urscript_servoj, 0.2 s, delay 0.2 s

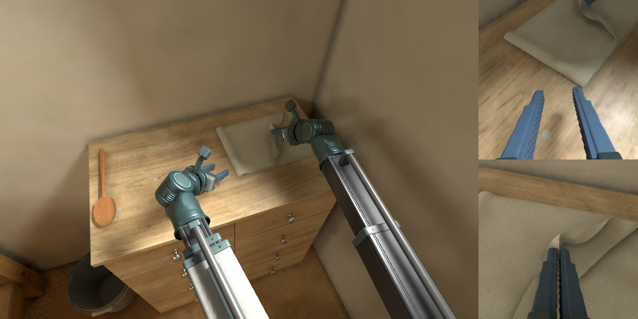R joints -39 162 162 14 -45 161, 719 427 933, 45 58 -68, 79 -61 0, 2. L joints 55 2 28 45 -64 114, 481 520 944, 77 -2 -64, -2 -100 0, 36. Torso joints 608. Camera 68 258 1624, 56 26 -79, 44 -90 1
servoj([-0.6831, 0.162, 0.162, 0.2425, -0.7784, 2.8124]) # right
rq_move(247) # right
servoj([0.9579, 0.002, 0.028, 0.7835, -1.1256, 1.9812]) # left
rq_move(140) # left
set_torso([0.608])

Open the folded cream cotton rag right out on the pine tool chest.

servoj([-0.6870, 0.164, 0.164, 0.2382, -0.7877, 2.8144]) # right
rq_move(142) # right
